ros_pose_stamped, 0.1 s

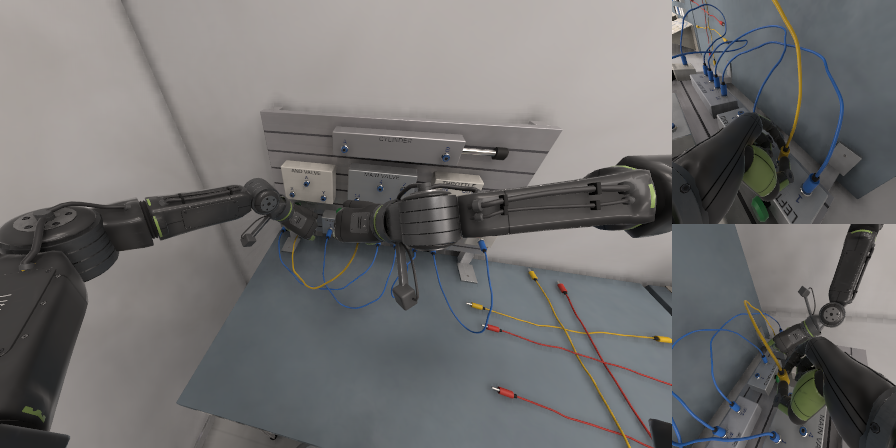R 468 -51 1113, 68 -21 -70, 21 97 -9, 3, tips 17 34 106, 18 58 108, 7 45 63, -10 43 57, -22 42 51. L 629 107 981, 70 13 -70, 26 87 42, 2, tips 16 -34 106, 20 -58 109, 7 -45 63, -10 -44 55, -22 -42 51. Base. Head 0 40. Camera 112 0 1444, 76 0 -65, 0 -100 0
right_pose: {position: {x: 0.4680, y: -0.0508, z: 1.1131}, orientation: {x: 0.081, y: 0.919, z: -0.080, w: 0.377}}
right_gripper: {position: 0.0029}
right_thumb: {thumb_x: 0.0170, thumb_y: 0.0335, thumb_z: 0.1062}
right_index: {index_x: 0.0183, index_y: 0.0578, index_z: 0.1079}
right_middle: {middle_x: 0.0066, middle_y: 0.0450, middle_z: 0.0633}
right_ring: {ring_x: -0.0100, ring_y: 0.0432, ring_z: 0.0568}
right_little: {little_x: -0.0217, little_y: 0.0419, little_z: 0.0514}
left_pose: {position: {x: 0.6288, y: 0.1068, z: 0.9806}, orientation: {x: 0.204, y: 0.899, z: 0.153, w: 0.355}}
left_gripper: {position: 0.0020}
left_thumb: {thumb_x: 0.0161, thumb_y: -0.0342, thumb_z: 0.1065}
left_index: {index_x: 0.0198, index_y: -0.0577, index_z: 0.1087}
left_middle: {middle_x: 0.0066, middle_y: -0.0448, middle_z: 0.0629}
left_ring: {ring_x: -0.0098, ring_y: -0.0436, ring_z: 0.0552}
left_little: {little_x: -0.0223, little_y: -0.0419, little_z: 0.0508}
base: {forward: 0.0000, left: 0.0000, turn_left: 0.000}
head: {pan: -0.001, tilt: 0.700}

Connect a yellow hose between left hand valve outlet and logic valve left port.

right_pose: {position: {x: 0.4672, y: -0.0508, z: 1.1136}, orientation: {x: 0.081, y: 0.919, z: -0.080, w: 0.377}}
right_gripper: {position: 0.0000}
right_thumb: {thumb_x: 0.0166, thumb_y: 0.0364, thumb_z: 0.1043}
right_index: {index_x: 0.0193, index_y: 0.0526, index_z: 0.1050}
right_middle: {middle_x: 0.0066, middle_y: 0.0450, middle_z: 0.0634}
right_ring: {ring_x: -0.0103, ring_y: 0.0431, ring_z: 0.0560}
right_little: {little_x: -0.0220, little_y: 0.0418, little_z: 0.0516}
left_pose: {position: {x: 0.6270, y: 0.1059, z: 0.9814}, orientation: {x: 0.206, y: 0.899, z: 0.152, w: 0.355}}
left_gripper: {position: 0.0030}
left_thumb: {thumb_x: 0.0161, thumb_y: -0.0322, thumb_z: 0.1064}
left_index: {index_x: 0.0198, index_y: -0.0597, index_z: 0.1087}
left_middle: {middle_x: 0.0066, middle_y: -0.0447, middle_z: 0.0630}
left_ring: {ring_x: -0.0099, ring_y: -0.0438, ring_z: 0.0550}
left_little: {little_x: -0.0215, little_y: -0.0419, little_z: 0.0505}
base: {forward: -0.0001, left: -0.0002, turn_left: 0.000}
